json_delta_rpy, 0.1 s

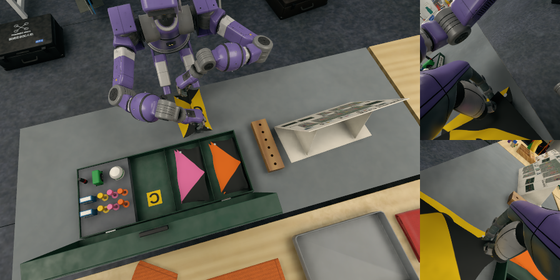R 568 1 77, 0 -1 -100, 1 100 -1, 0, tips 15 44 122, 22 56 125, 4 59 123, -13 54 122. L 380 4 77, 0 0 -100, 1 100 0, 0, tips 16 -47 122, 21 -62 124, 3 -52 126, -13 -54 121. Base. Camera 1043 -44 1022, -37 9 -93, 28 96 -2

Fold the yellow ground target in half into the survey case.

{"right": {"position": {"x": 0.0, "y": -0.3, "z": 8.9}, "rotation": {"roll": -0.4, "pitch": 0.0, "yaw": 0.0}}, "left": {"position": {"x": 0.1, "y": 0.2, "z": 9.2}}}
